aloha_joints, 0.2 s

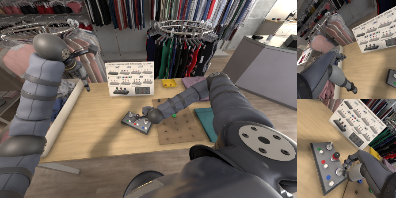R joints 74 51 -113 127 18 -78 112, 443 -190 97, 6 3 -100, 97 -25 5, 7, tips 15 36 124, 24 59 125, 6 58 125, -10 41 60, -21 40 55. L joints 67 7 -38 92 25 -111 41, 609 47 378, 0 0 -100, -100 0 0, 96, tips 15 12 123, 21 -106 124, 4 -106 125, -13 -107 122, -28 -104 102. Torso joints 793. Base. Camera 120 -38 683, 59 -32 -74, -47 -88 0
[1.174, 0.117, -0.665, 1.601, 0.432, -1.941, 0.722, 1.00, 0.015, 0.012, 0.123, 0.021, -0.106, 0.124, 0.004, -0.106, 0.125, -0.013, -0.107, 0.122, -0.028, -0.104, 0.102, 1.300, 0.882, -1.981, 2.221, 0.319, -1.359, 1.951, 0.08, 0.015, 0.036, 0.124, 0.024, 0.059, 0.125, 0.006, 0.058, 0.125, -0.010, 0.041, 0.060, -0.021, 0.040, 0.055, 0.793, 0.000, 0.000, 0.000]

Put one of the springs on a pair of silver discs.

[1.174, 0.117, -0.665, 1.602, 0.432, -1.941, 0.722, 1.00, 0.015, 0.012, 0.123, 0.021, -0.106, 0.124, 0.004, -0.106, 0.125, -0.013, -0.107, 0.122, -0.028, -0.104, 0.102, 1.295, 0.882, -1.983, 2.221, 0.313, -1.359, 1.954, 0.00, 0.015, 0.038, 0.123, 0.023, 0.056, 0.124, 0.006, 0.058, 0.124, -0.010, 0.041, 0.060, -0.021, 0.040, 0.055, 0.793, 0.000, 0.000, 0.000]
